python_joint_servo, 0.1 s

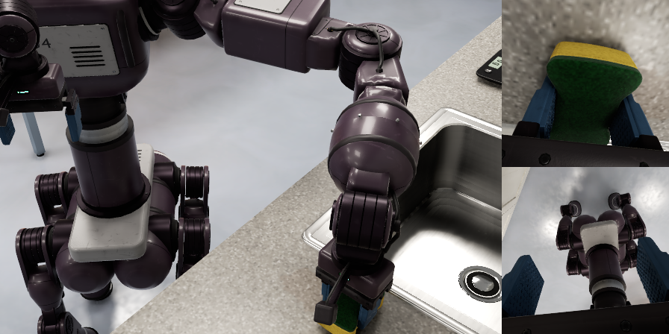R joints 103 39 -58 121 -80 102 -74, 458 19 1110, 0 0 -100, 0 -100 0, 94. L joints 71 78 -59 80 89 -82 -26, 689 474 931, 0 0 -100, -71 -71 0, 51. Torso joints 180. Camera 1215 300 1633, -77 5 -63, 7 100 -1
right.servo_j([1.804, 0.673, -1.004, 2.105, -1.393, 1.785, -1.300])
right.gripper.move(0.094)
left.servo_j([1.245, 1.353, -1.025, 1.395, 1.559, -1.428, -0.457])
left.gripper.move(0.051)
torso.move(0.180)

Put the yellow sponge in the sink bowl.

right.servo_j([1.806, 0.672, -1.003, 2.105, -1.393, 1.785, -1.299])
left.servo_j([1.236, 1.365, -1.022, 1.435, 1.561, -1.424, -0.431])
left.gripper.move(0.049)
